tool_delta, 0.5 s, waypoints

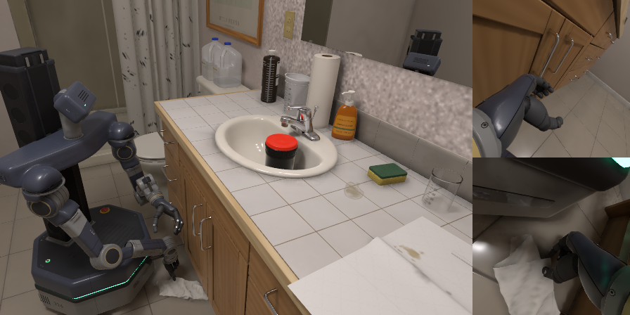R -274 1302 1110, 30 92 -26, -44 37 82, 15, tips 15 26 125, 15 67 125, 6 43 75, -10 40 66, -21 39 59. L -245 857 950, -1 47 -88, -100 0 1, 60, tips 15 -9 124, 21 -84 125, 4 -84 125, -12 -85 122, -27 -87 109. Camera 1324, 2 49 87, 100 -3 0

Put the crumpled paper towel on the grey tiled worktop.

R503495507500500500487t499510500i500493500m500500500r500500501l500500500 L500500501500500500501t500500500i500501500m500500499r500500500l500500500
